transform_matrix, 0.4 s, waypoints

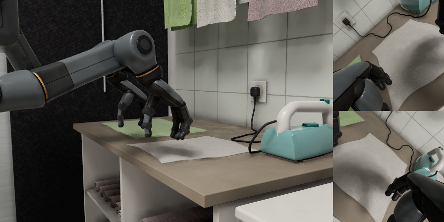R 436 -262 933, -14 -1 -99, 99 0 -14, 60, tips 17 8 123, 27 85 125, 6 86 125, -16 85 121. L 438 -64 932, -14 2 -99, -99 1 14, 60, tips 17 -8 124, 27 -85 125, 6 -86 125, -16 -85 121. Camera 63 -979 1072, 47 88 -10, 88 -47 -1
right matrix: -0.002 0.990 -0.143 0.436 1.000 0.001 -0.007 -0.262 -0.007 -0.143 -0.990 0.933; gripper: 0.060; thumb: 0.017 0.008 0.123; index: 0.027 0.085 0.125; middle: 0.006 0.086 0.125; ring: -0.016 0.085 0.121
left matrix: -0.013 -0.990 -0.142 0.438 -1.000 0.010 0.019 -0.064 -0.017 0.142 -0.990 0.932; gripper: 0.060; thumb: 0.017 -0.008 0.124; index: 0.027 -0.085 0.125; middle: 0.006 -0.086 0.125; ring: -0.016 -0.085 0.121

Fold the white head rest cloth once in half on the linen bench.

right matrix: -0.003 0.990 -0.144 0.436 1.000 0.002 -0.008 -0.262 -0.008 -0.144 -0.990 0.928; gripper: 0.062; middle: 0.006 0.085 0.125
left matrix: -0.014 -0.990 -0.141 0.439 -1.000 0.012 0.019 -0.063 -0.017 0.141 -0.990 0.927; gripper: 0.061; middle: 0.006 -0.085 0.125
